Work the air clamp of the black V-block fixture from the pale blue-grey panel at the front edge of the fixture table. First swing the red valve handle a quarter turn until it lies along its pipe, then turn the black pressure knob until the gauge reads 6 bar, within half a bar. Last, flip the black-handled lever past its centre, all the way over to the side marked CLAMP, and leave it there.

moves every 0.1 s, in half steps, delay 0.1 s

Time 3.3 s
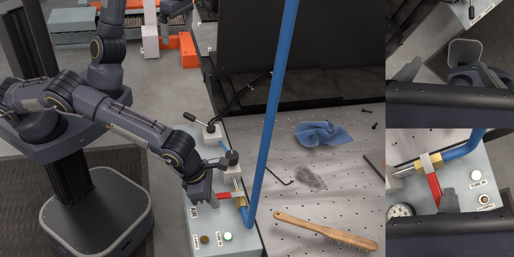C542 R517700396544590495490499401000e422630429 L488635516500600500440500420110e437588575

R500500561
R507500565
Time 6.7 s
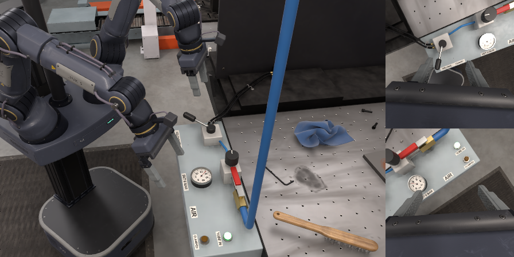C542 R485670401542589483462500407110e394596442 L508655468522597496471503404065e456592540

R450494479500510503500 L542552411493480484500
R480500494 L545556414492480486500
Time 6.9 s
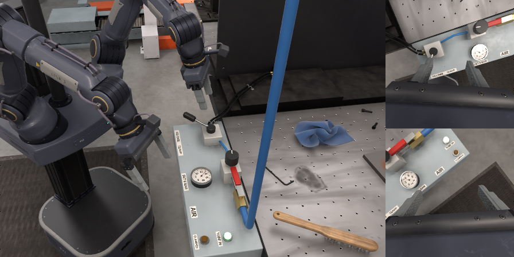C542 R477669397540590481457500410110e388594442 L513660458528596496478503403065e459596531

L545560419493482487500
L543562426495486489500
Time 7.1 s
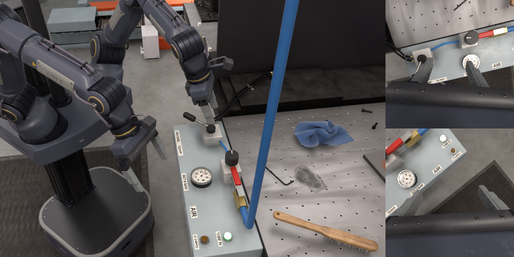C542 R476669397540590481457500410110e386593443 L517666449532595496485501401065e461601522

R500500503 L543572432497490491500
L544576445
